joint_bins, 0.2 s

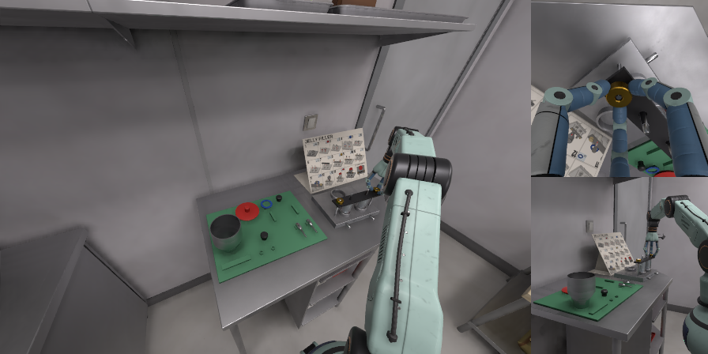R joints 60 51 47 7 77 -163, 332 -574 138, 0 0 -100, -20 98 0, 25, tips 0 -21 146, 18 10 147, -17 10 146. Torso joints 280. Base. Camera 48 167 665, 70 -39 -60, -49 -87 0

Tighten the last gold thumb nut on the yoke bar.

128 127 129 128 127 206 17 128 130 127 125 127 127 131 127 127 128 128 128 128
